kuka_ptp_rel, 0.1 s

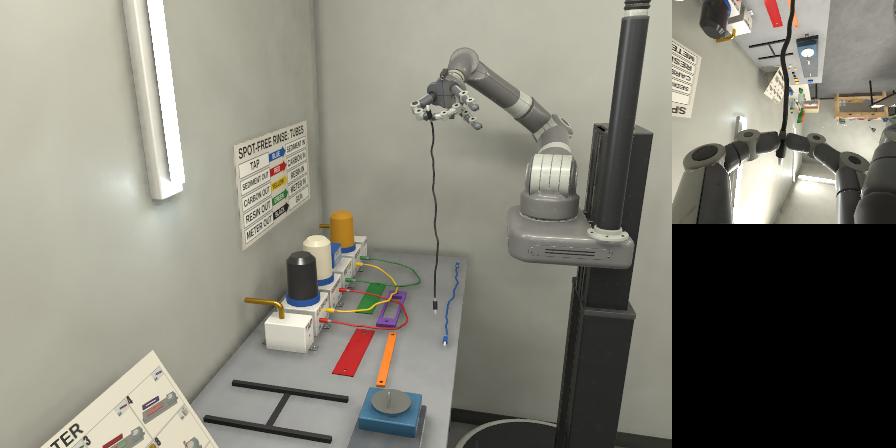R joints 100 84 133 120 -48 87 -150, 386 -9 1407, 26 83 -49, -96 30 0, 5, tips 0 -17 157, 30 127 155, 0 11 159, -30 126 156. Torso joints 864. Base. Camera 228 1478 1570, 27 -91 -30, -96 -28 -3

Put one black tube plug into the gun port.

PTP_REL {A1 1.83, A2 2.70, A3 -0.85, A4 0.84, A5 -4.67, A6 2.87, A7 -0.84}
GRIP(0.2)
SET_torso({t1 3.1})
